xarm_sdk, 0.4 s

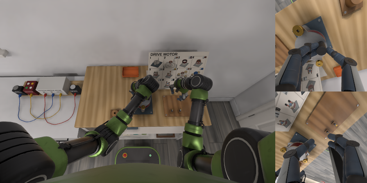R 469 -246 1054, 0 0 -100, -70 -72 0, 35, tips 0 -27 146, 12 26 147, -12 26 147. L 487 -1 995, 1 1 -100, 48 88 1, 19, tips 0 21 145, 12 -15 146, -12 -15 146. Base. Head 0 62. Camera 98 -2 1803, 47 0 -88, 0 -100 0
right.set_servo_cartesian([469.3, -246.3, 1053.9, -179.9, -0.2, -44.3])
right.set_gripper_position(236)
right.move_thumb(0.0, -26.5, 145.7)
right.move_index(11.5, 25.6, 146.6)
right.move_middle(-11.5, 25.6, 146.6)
left.set_servo_cartesian([486.5, -0.8, 994.8, 179.2, 0.1, 151.6])
left.set_gripper_position(129)
left.move_thumb(0.0, 21.2, 145.2)
left.move_index(11.5, -14.9, 146.5)
left.move_middle(-11.5, -15.2, 146.4)
base.move(0.0, 0.0, 0.0)
head.move(0.0, 62.0)

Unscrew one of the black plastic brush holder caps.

right.set_servo_cartesian([469.3, -246.2, 1053.9, -179.9, -0.2, -44.3])
right.set_gripper_position(239)
right.move_thumb(0.0, -26.8, 145.8)
right.move_index(11.5, 25.9, 146.6)
right.move_middle(-11.5, 25.9, 146.6)
left.set_servo_cartesian([486.5, -0.6, 996.3, 179.2, 0.1, 154.4])
left.set_gripper_position(29)
left.move_thumb(0.0, 16.6, 144.0)
left.move_index(11.5, -10.6, 145.2)
left.move_middle(-11.5, -11.3, 145.2)
base.move(0.0, 0.1, 0.0)
